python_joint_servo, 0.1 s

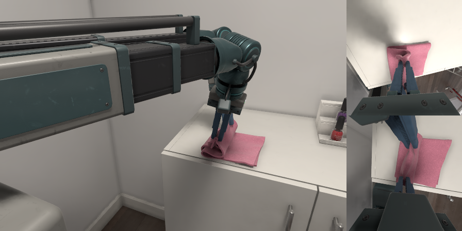R joints 27 67 67 15 -85 -27, 575 -365 866, 19 19 -96, 2 -98 -19, 7. L joints -36 214 209 16 -91 -144, 672 -371 866, -18 -22 -96, 2 -98 22, 7. Torso joints 607. Camera 28 -496 1175, 82 39 -41, 42 -91 -3
right.servo_j([0.465, 0.067, 0.067, 0.262, -1.485, -0.479])
right.gripper.move(0.007)
left.servo_j([-0.635, 0.214, 0.209, 0.284, -1.583, -2.505])
left.gripper.move(0.007)
torso.move(0.607)

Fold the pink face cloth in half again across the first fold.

right.servo_j([0.480, 0.069, 0.069, 0.265, -1.491, -0.494])
right.gripper.move(0.005)
left.servo_j([-0.643, 0.217, 0.212, 0.288, -1.578, -2.497])
left.gripper.move(0.004)
